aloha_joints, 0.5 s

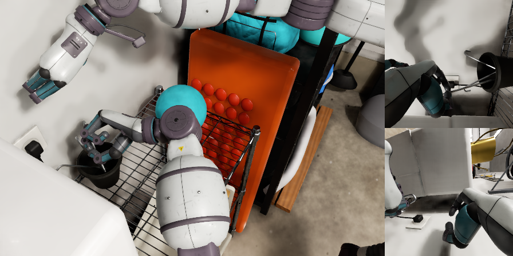R joints 108 1 -82 51 110 -41 -81, 913 298 389, 67 29 -69, -31 95 9, 9, tips 24 37 133, 26 79 136, 9 54 93. L joints 64 41 -53 105 -11 -80 15, 834 306 220, 43 77 -48, -90 33 -29, 0, tips 24 -46 133, 28 -65 136, 9 -56 78. Torso joints 538. Camera 376 579 857, 33 -56 -76, -86 -51 0
[1.119, 0.710, -0.926, 1.832, -0.196, -1.398, 0.254, 0.00, 0.024, -0.046, 0.133, 0.028, -0.065, 0.136, 0.009, -0.056, 0.078, 1.880, 0.015, -1.432, 0.883, 1.925, -0.723, -1.421, 0.08, 0.024, 0.037, 0.133, 0.026, 0.079, 0.136, 0.009, 0.054, 0.093, 0.538]

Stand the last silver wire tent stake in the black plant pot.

[1.058, 0.679, -0.979, 1.754, -0.294, -1.337, 0.351, 0.00, 0.024, -0.050, 0.131, 0.029, -0.061, 0.133, 0.009, -0.056, 0.078, 1.881, 0.016, -1.432, 0.886, 1.924, -0.723, -1.419, 0.08, 0.024, 0.036, 0.133, 0.026, 0.079, 0.136, 0.009, 0.054, 0.092, 0.538]
